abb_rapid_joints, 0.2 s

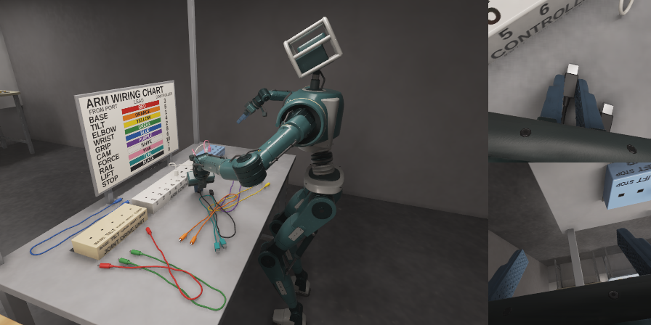R joints 51 84 -47 128 61 -67 48, 462 -345 206, 64 0 -77, 0 100 0, 110. L joints 49 67 -70 106 78 -46 165, 466 252 19, 34 -41 -85, -77 -64 1, 15. Torso joints 402. Base. Camera -38 1204 598, 27 -88 -39, -95 -31 3
T_ROB_R: MoveAbsJ [50.7,83.7,-47.0,128.5,60.7,-66.8,47.9], vmax, fine, tool0;
T_ROB_R: g_MoveTo 110.0;
T_ROB_L: MoveAbsJ [48.5,66.8,-69.9,106.5,78.0,-45.6,165.1], vmax, fine, tool0;
T_ROB_L: g_MoveTo 14.9;
Set_torso [402.3];
Set_base [0.0,0.0,0.0];

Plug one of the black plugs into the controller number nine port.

T_ROB_L: MoveAbsJ [49.9,68.5,-68.9,108.8,78.3,-47.3,164.2], vmax, fine, tool0;
T_ROB_L: g_MoveTo 0.4;
Set_base [0.1,0.0,0.0];
